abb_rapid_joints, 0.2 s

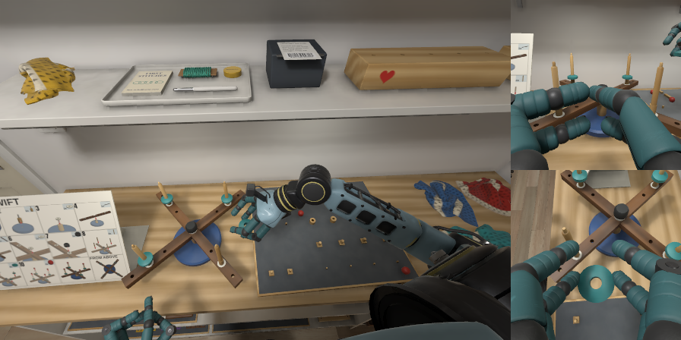R joints 0 50 -16 131 70 -63 62, 398 -113 238, 29 67 -69, 92 -39 0, 31, tips 19 -24 131, 19 23 131, -19 25 131, -19 -24 131. L joints -51 20 -13 115 -2 37 95, 320 134 193, 89 -42 16, -43 -90 0, 0, tips 1 0 133, 19 -13 105, -19 -13 106, -19 13 105. Torso joints 822. Base. Head -24 46. Camera 125 -34 724, 64 -28 -72, -41 -91 0
T_ROB_R: MoveAbsJ [-0.4,50.4,-16.1,131.4,70.2,-62.6,62.0], vmax, fine, tool0;
T_ROB_R: g_MoveTo 30.7;
T_ROB_R: Set_thumb [18.6,-23.7,131.0];
T_ROB_R: Set_index [18.6,23.2,130.9];
T_ROB_R: Set_middle [-18.6,24.5,131.1];
T_ROB_R: Set_ring [-18.6,-24.5,131.3];
T_ROB_L: MoveAbsJ [-50.8,20.2,-12.9,115.5,-2.3,37.4,94.5], vmax, fine, tool0;
T_ROB_L: g_MoveTo 0.0;
T_ROB_L: Set_thumb [0.9,-0.5,132.5];
T_ROB_L: Set_index [18.6,-12.7,105.3];
T_ROB_L: Set_middle [-18.6,-12.7,106.0];
T_ROB_L: Set_ring [-18.6,12.7,105.4];
Set_torso [822.3];
Set_base [0.0,0.0,0.0];
Set_head [-24.0,45.8];

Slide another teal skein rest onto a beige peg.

T_ROB_R: MoveAbsJ [10.7,42.8,-27.0,128.8,68.1,-68.3,61.2], vmax, fine, tool0;
T_ROB_R: g_MoveTo 31.0;
T_ROB_R: Set_thumb [18.6,-23.9,131.2];
T_ROB_R: Set_index [18.6,23.5,131.0];
T_ROB_R: Set_middle [-18.6,11.1,127.2];
T_ROB_R: Set_ring [-18.6,-10.0,127.3];
T_ROB_L: MoveAbsJ [-50.7,20.2,-12.9,115.4,-2.3,37.5,94.6], vmax, fine, tool0;
T_ROB_L: g_MoveTo 0.4;
T_ROB_L: Set_thumb [0.8,-0.5,132.5];
T_ROB_L: Set_index [18.6,-12.8,105.2];
T_ROB_L: Set_ring [-18.6,13.1,105.6];
Set_base [0.1,0.0,0.0];
